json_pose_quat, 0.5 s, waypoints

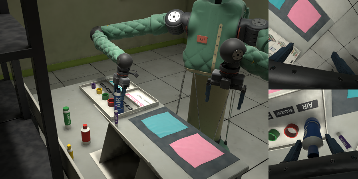R 576 -388 119, 17 -10 -98, 50 87 0, 68. L 783 203 348, 0 0 -100, 0 100 0, 110. Base. Camera 1736 300 871, -79 -40 -47, -46 89 1
{"right": {"position": [0.576, -0.388, 0.119], "rotation": [0.098, 0.256, 0.961, -0.028], "gripper": 0.068}, "left": {"position": [0.783, 0.203, 0.348], "rotation": [0.001, 0.000, -1.000, -0.001], "gripper": 0.110}, "base": [0.000, 0.000, 0.000]}

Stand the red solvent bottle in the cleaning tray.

{"right": {"position": [0.576, -0.388, 0.159], "rotation": [0.097, 0.256, 0.961, -0.025]}, "left": {"position": [0.783, 0.204, 0.348]}}
